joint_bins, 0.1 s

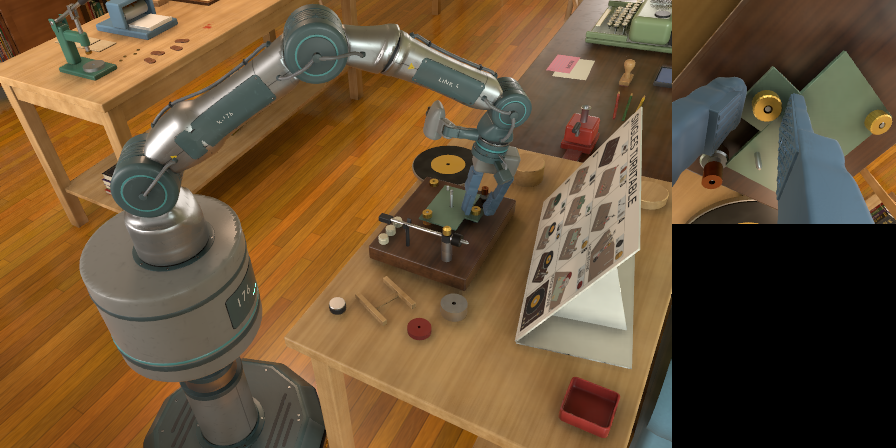R joints -18 53 69 2 72 -82, 629 207 74, -23 -5 -97, -96 -17 23, 29. Torso joints 138. Base. Camera 662 -810 876, -24 73 -63, 97 23 -10

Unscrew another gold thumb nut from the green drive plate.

131 125 135 138 120 165 83 128 128 128 128
